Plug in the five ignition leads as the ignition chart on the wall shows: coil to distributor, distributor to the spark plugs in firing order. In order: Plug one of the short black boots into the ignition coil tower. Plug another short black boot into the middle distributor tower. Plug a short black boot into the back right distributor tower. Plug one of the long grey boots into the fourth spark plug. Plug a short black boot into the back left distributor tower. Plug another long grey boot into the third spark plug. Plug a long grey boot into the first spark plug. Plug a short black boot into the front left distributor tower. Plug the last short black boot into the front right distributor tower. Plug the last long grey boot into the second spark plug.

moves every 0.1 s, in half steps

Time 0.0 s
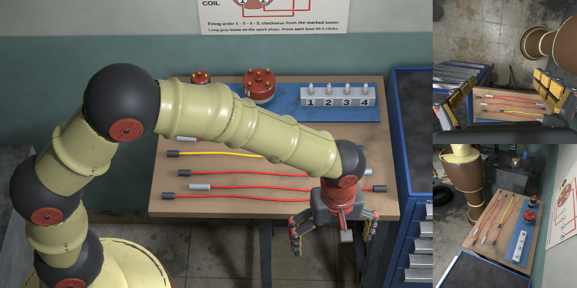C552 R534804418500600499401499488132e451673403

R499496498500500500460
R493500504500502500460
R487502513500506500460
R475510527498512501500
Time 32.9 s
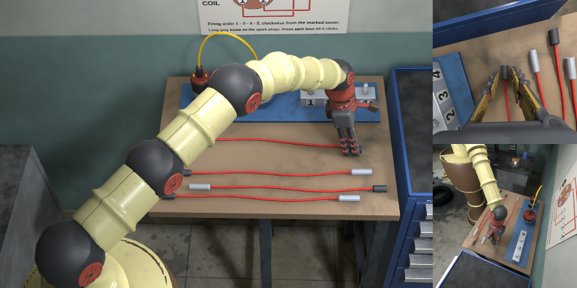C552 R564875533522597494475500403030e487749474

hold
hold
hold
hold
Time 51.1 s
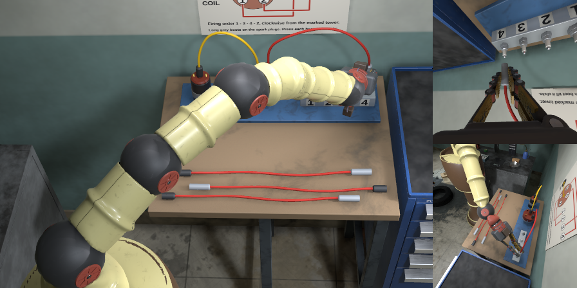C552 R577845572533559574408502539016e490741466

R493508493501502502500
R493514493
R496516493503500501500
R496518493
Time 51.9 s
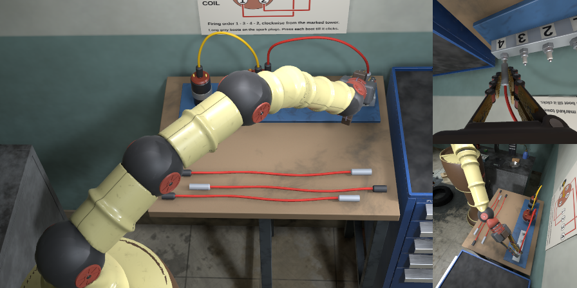C552 R577852571533558575408501539016e491747466

R490524492
R490524492
R490522492
R490522492
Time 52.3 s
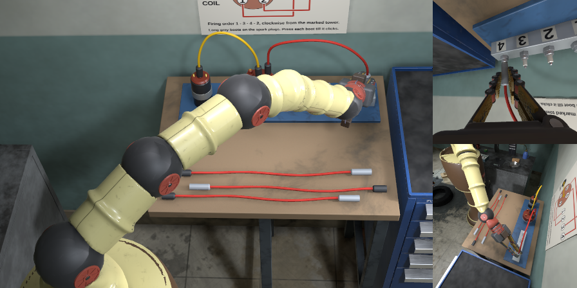C552 R577854571533557575408501539016e491749466

R490520492
R492508496
R495498496
R495496496
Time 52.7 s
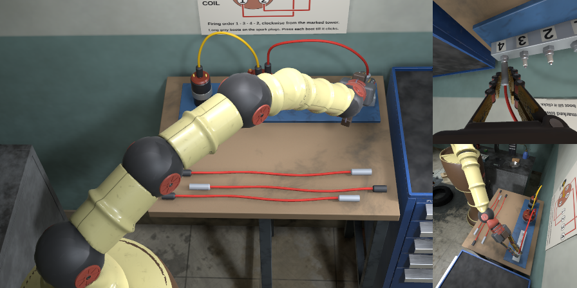C552 R577854571533558574408501539016e491748466

hold
hold
R494498494499500503500
R494500494498500504500
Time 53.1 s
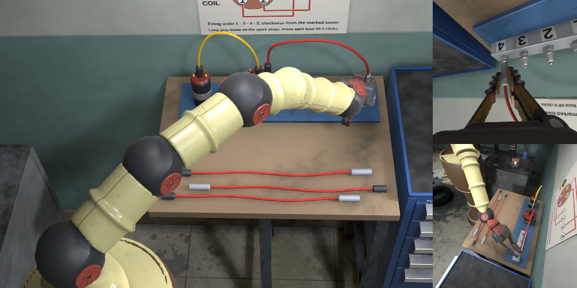C552 R577854571532559574408500539016e491748466

R494508494
R491516494
R491520494
R491524494
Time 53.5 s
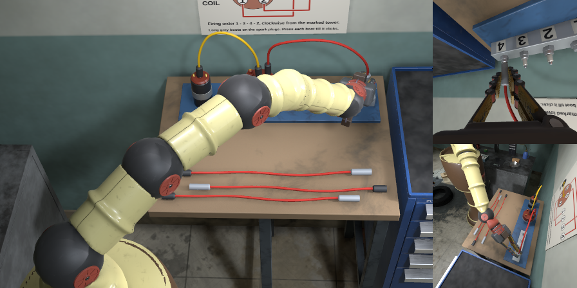C552 R577854571532558575408500539016e491749466

hold
hold
R492504496
R493492497
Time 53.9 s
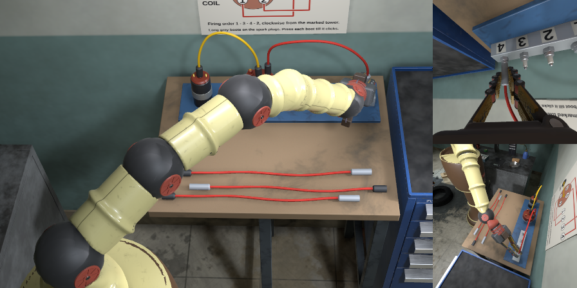C552 R577854571532559574408500539016e491750466

R495490496
hold
hold
R495490496500500500515
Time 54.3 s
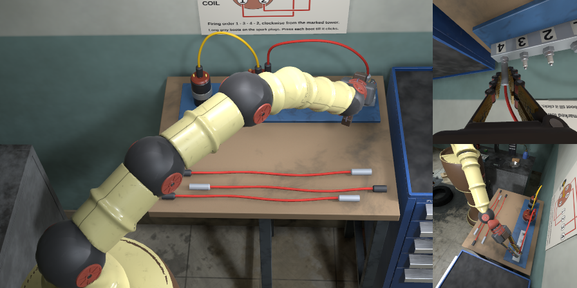C552 R577854571532560574408500539016e491748466

R495490496500500500511
hold
hold
R494494494
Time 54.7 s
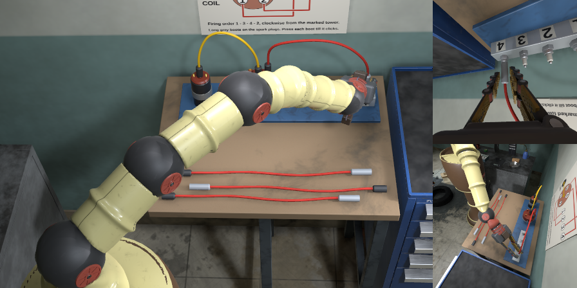C552 R577853571532560574408500539028e491747466

hold
hold
hold
hold
hold
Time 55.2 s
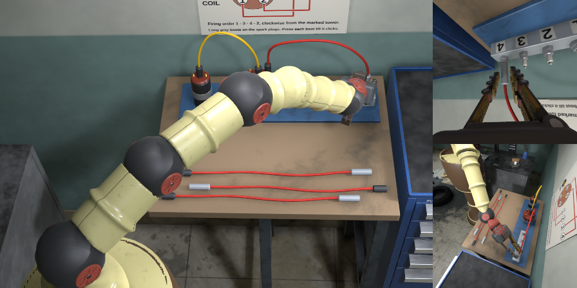C552 R577854571532560573408500539027e491748466

R493490490
R490484485
R482476476501500502500
R470474467499502506512
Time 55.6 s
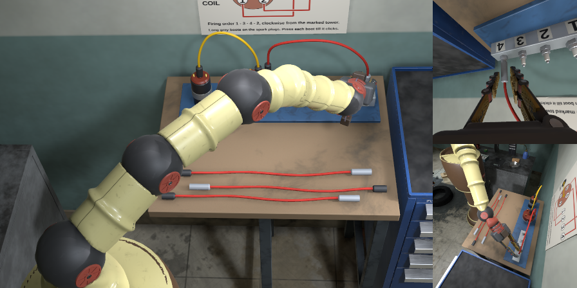C552 R576852569531560574408499540028e490744465

R455472455497504509500
R438478448494504516500
R417488445491506526500
R404498444491508533500
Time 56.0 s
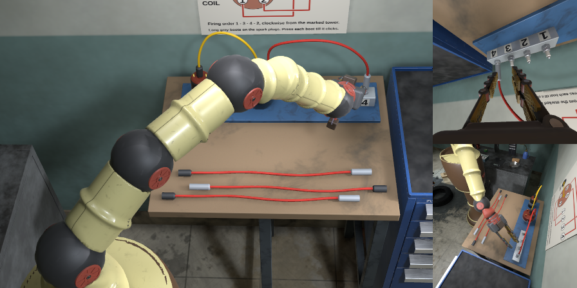C552 R564848560527566570410491543040e486730462

R395504445489510537500
R393508445487510538500
R393506449487510538500
R393506449489510537500
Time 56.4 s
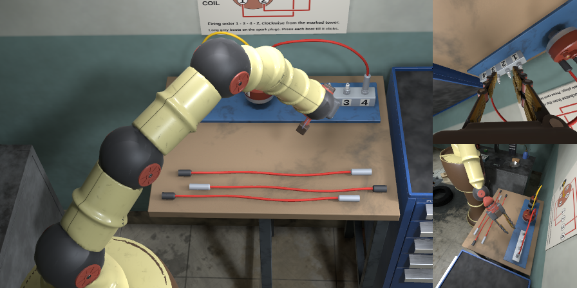C552 R543849549514576563419473551040e481717460

R394508446489512537500
R393510445486514536500
R391512446482518531500
R391512446482520527500
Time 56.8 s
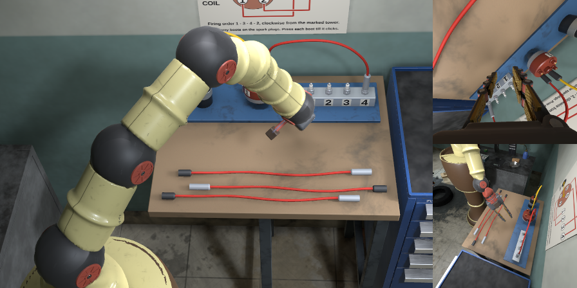C552 R522852539502583555433460562040e475709459

R390512444478524522500
R393510445477526520500
R395506445476526518500
R399508443476526518500
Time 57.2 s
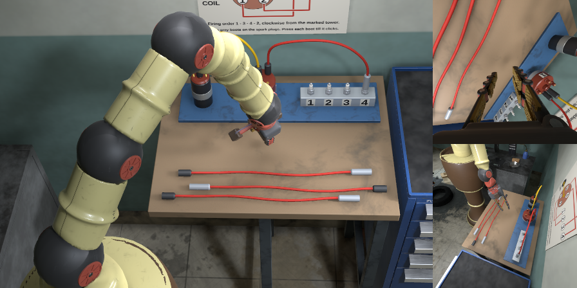C552 R501854528499591542451462579039e465701460

R397508444476526518500
R395510445475528520500
R395510448475528520500
R395510448476526518500
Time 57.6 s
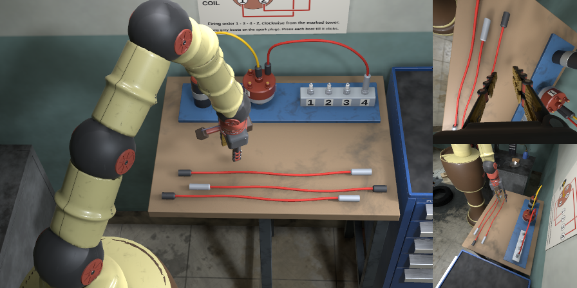C552 R480856517493596528473472592039e457695462

R392508447476526518500
R393504445476528518500
R393504442476528518500
R396504442476526518500
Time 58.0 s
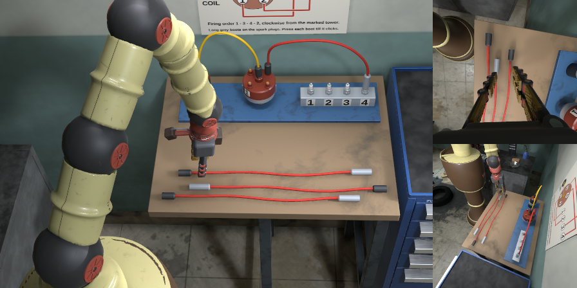C552 R458857507485598514494485599040e448692465

R407502447480524516500
R420500457483520514500
R440502468486514512500
R462502480490510507500
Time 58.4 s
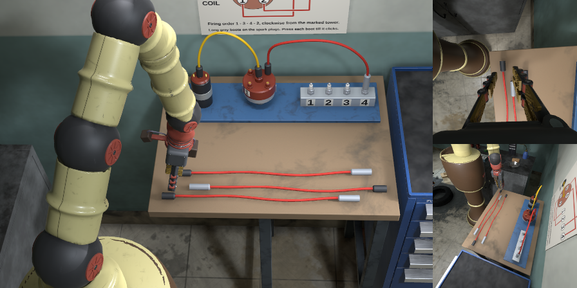C552 R442858498478597504509498600040e443691467

R481502489
R492500496
R496500498
R499498498501500502500
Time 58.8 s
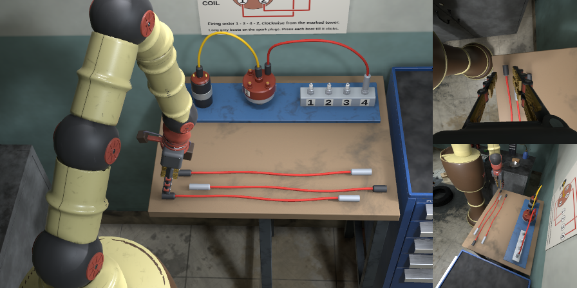C552 R439859497476597503512500599040e442692468

hold
R498496497
R496498498500500500492
R497510499500498500500
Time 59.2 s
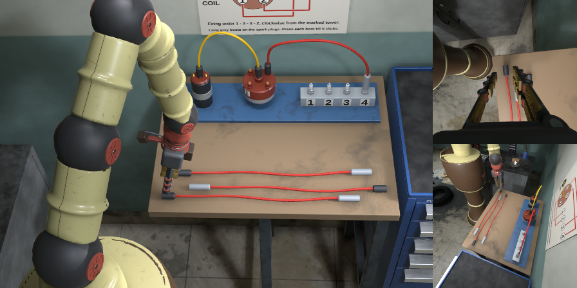C552 R439859497476597503512500599040e442692468

R497524499500496500500
R496542501499494498500
R497554502501494497500
R496552501502494499500
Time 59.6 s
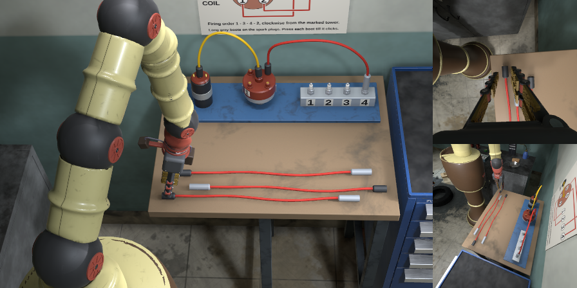C552 R439867498476597501508501600032e444699474

R496542498
R498526497
R498516497
R498506497
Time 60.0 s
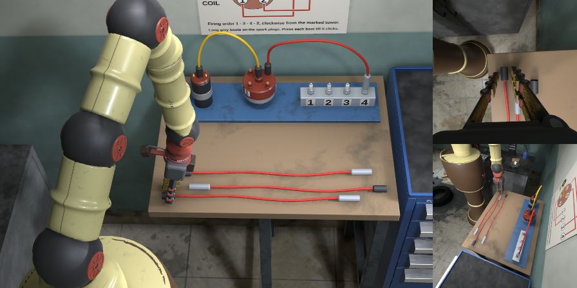C552 R439874498476597501506500600032e445705478

hold
hold
R499496498502500499469
hold
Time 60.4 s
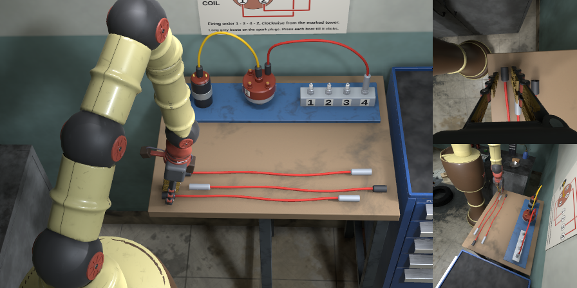C552 R439875498476597502506500600032e445706478

hold
hold
hold
hold
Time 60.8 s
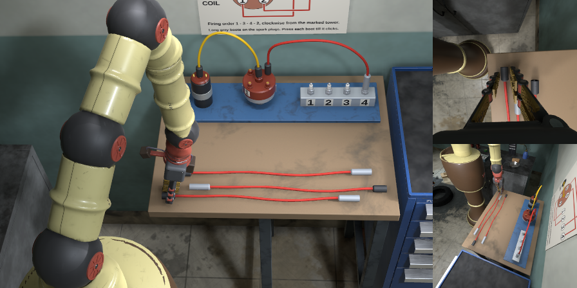C552 R439875498477597502506499600023e445705478

hold
hold
hold
hold
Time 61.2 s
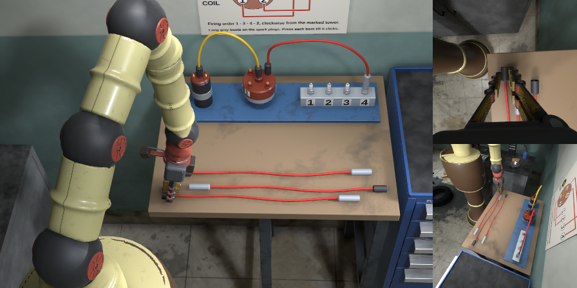C552 R439875498477597502506499600019e445705478

hold
hold
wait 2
R499500498
hold
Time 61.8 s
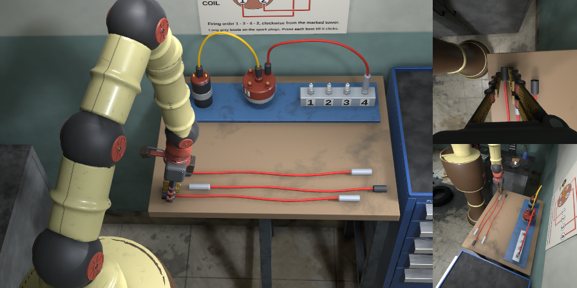C552 R439875498476597502506500600018e445705478

hold
R500494500
R503486501499498498500
R507476507498494494500
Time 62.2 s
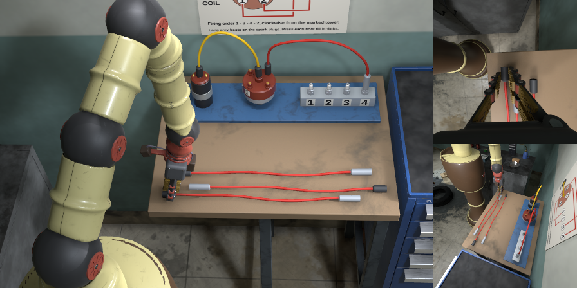C552 R439873499477597501505500600018e445705477

R511468517499490491500
R518466531497482488500
R526468543495476482500
R532472551494474477500
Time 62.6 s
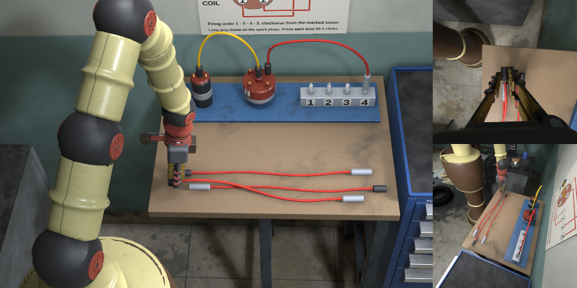C552 R444867506487599497492502600018e441700477

R533474553493472476500
R534474554493470476500
R535472556494468473500
R535472556494468473500
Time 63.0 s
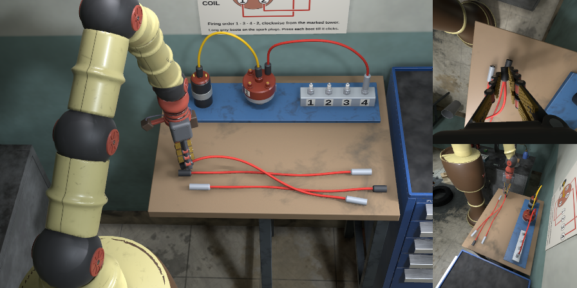C552 R452862518506599491472510595018e434700479

R536474557494470473500
R537474559495470475500
R537474559495470475500
R539474561498472475500
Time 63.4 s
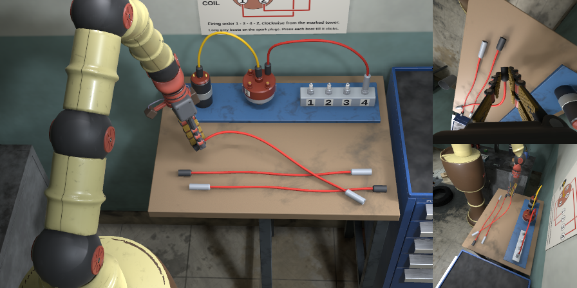C552 R460857531525596490455520587018e429702482

R536476560501474473500
R534474561510478472500
R534470561517484472500
R534470561523488473500
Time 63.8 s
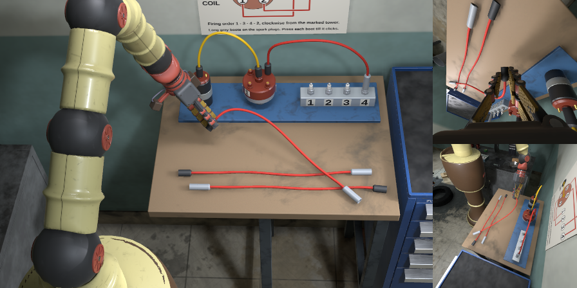C552 R468852544543590501448523582018e426704484

R535470559527490472500
R535470559530492473500
R534468561530492473500
R533470563530492473500
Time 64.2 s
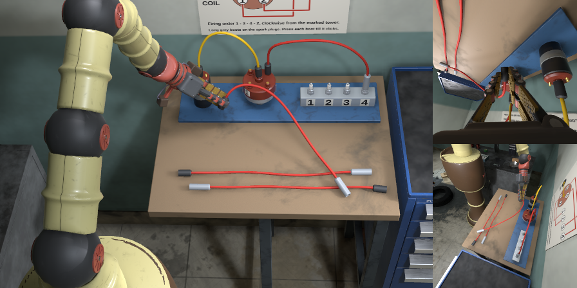C552 R475847557558579521447517583018e424705485

R530472562530492473500
R529472560530492473500
R530472559530492473500
R534476557530492473500
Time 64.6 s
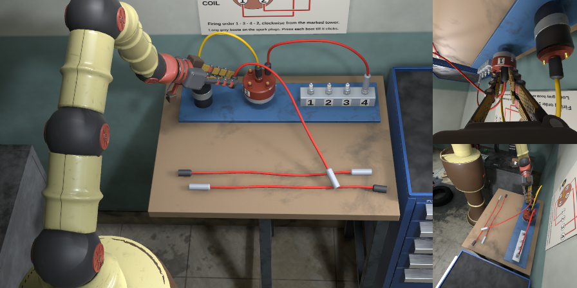C552 R482842570570561539446509583018e424710489

R537480555530492473500
R535488549530492473500
R532494541530492473500
R526500528526492475500
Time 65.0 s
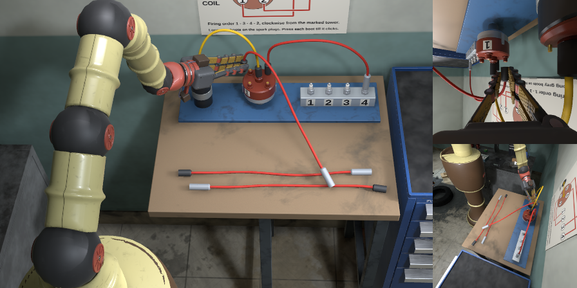C552 R489840581576538553442503582018e426721494

R522504519522494478500
R516504509516496484500
R509502503510498491500
R504500499506498494500
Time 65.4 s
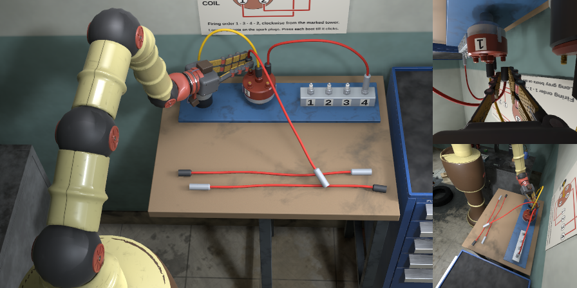C552 R492841583578525558440500580018e429730498

R502498499
hold
hold
hold
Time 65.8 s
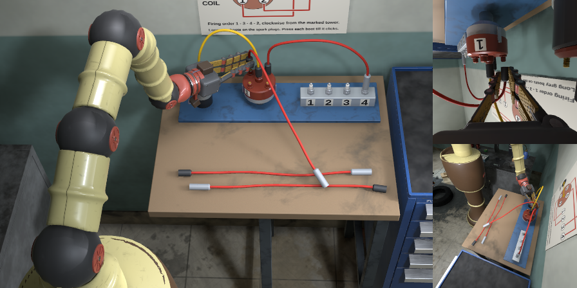C552 R492842584578524558440500580018e429732498

hold
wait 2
R499500496497500499500
R499506496
R499512496497500499500
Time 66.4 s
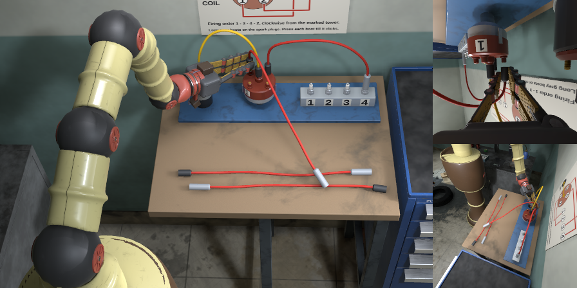C552 R492843583578524558440501580018e429732498

R498518497
R498518497499500498500
R499518496
R499518496
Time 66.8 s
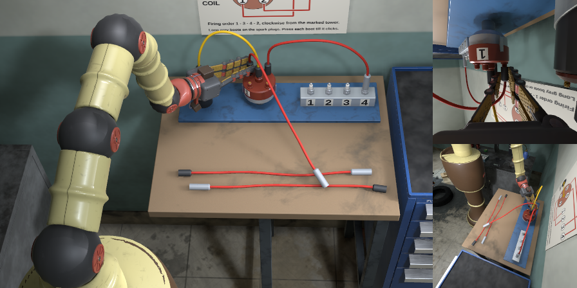C552 R492846583578524558440502580018e429736499

R499520496
R499522496
R499524496
R499524496
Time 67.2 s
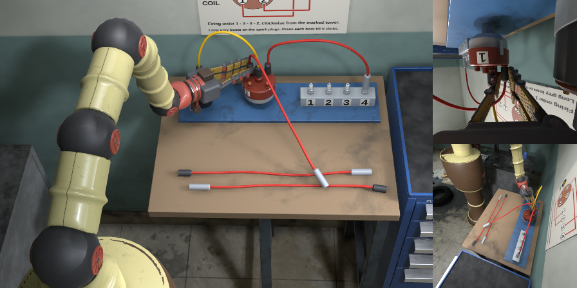C552 R492848583579522558440502580018e429739500

R499514496
R501504497
R501494502
R501492502
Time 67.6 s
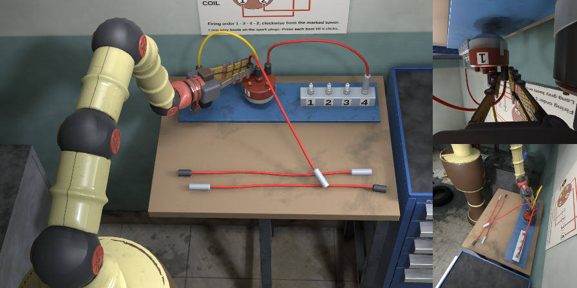C552 R492848583578524557441502580018e429738500

hold
hold
R499494496500500500500
hold
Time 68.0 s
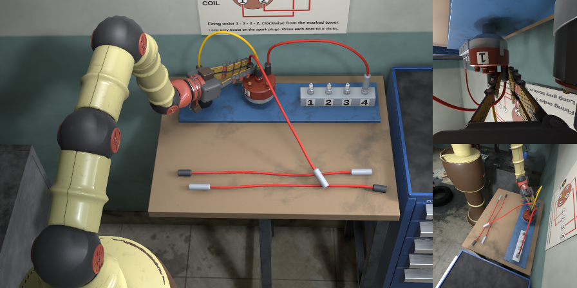C552 R493848583578525557441502580018e429737500

hold
hold
R498496497500500500514
R498496497500500500509
hold
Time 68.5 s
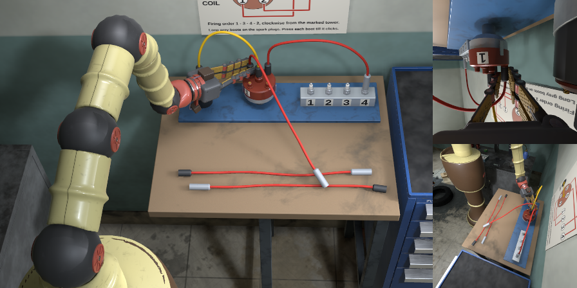C552 R493848583578525557441502580018e429737500

hold
hold
hold
hold
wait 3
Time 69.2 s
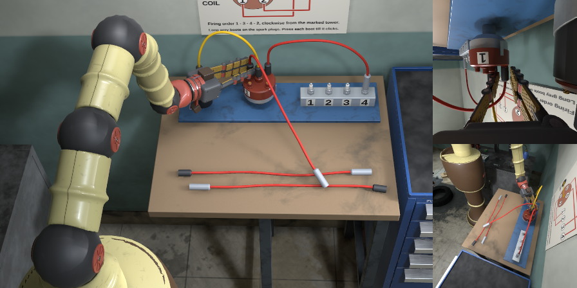C552 R493848583578525557441502580027e429737500

R494492492
R488486486
R481482479497498499500
R475480471496498501500
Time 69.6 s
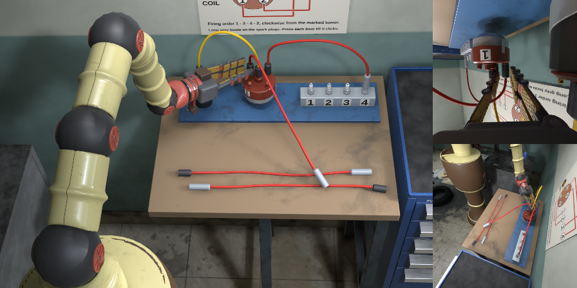C552 R490846580578525558440503580027e428734499

R480478460489498502500
R490474453482500505512
R506474448473498506500
R516476441467498508500
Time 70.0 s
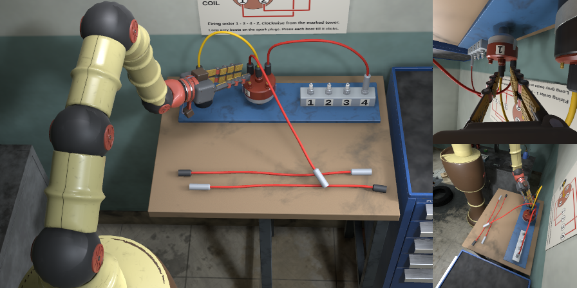C552 R489842571576536554438513578028e428723494

R524478438463498510500
R526478442462498511500
R526478442462496511500
R525478440461496510500
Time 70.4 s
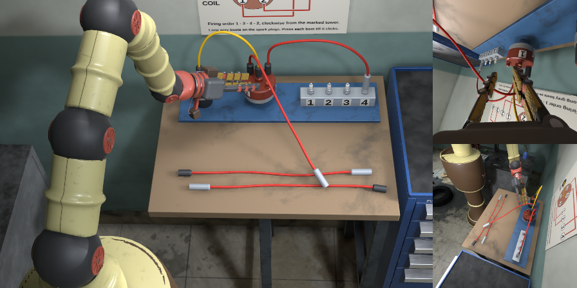C552 R494838559571555544435528570039e432708485

R526478439461498510500
R526476439461498510500
R525476440459498511500
R525476440461498510500
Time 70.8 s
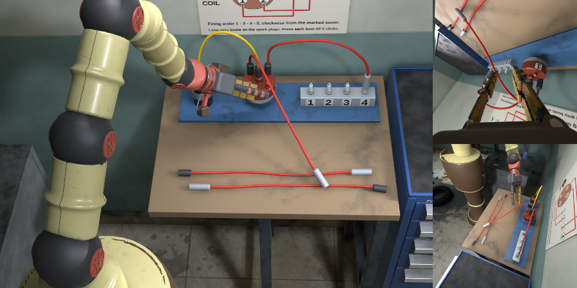C552 R500834547566570528431542559039e435698476

R525476437462498511500
R526476434462498511500
R525472437461496510500
R523476441461496510500
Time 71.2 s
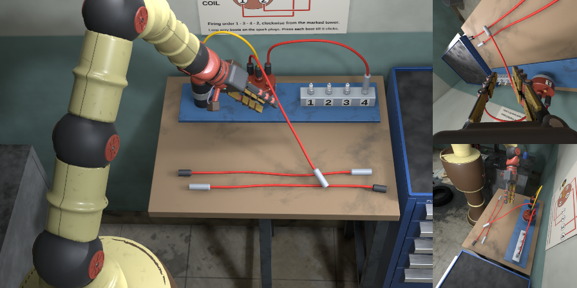C552 R505829535560579510426551544039e438692469

R523478441462496511500
R523482441462496511500
R525482440465492512500
R523482441470488513500
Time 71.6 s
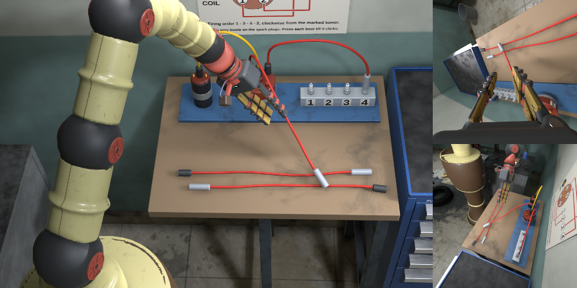C552 R510826523553584492420553527039e442690466

R526486446477480516500
R526498453483476518500
R530514465486472519500
R530528477487470521500
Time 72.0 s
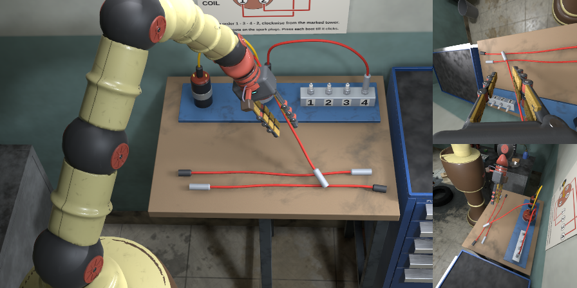C552 R516827515544589490410544505039e447688461

R531540489488468522500
R532550498490468521500
R533554499490468521500
R532554498490468521500
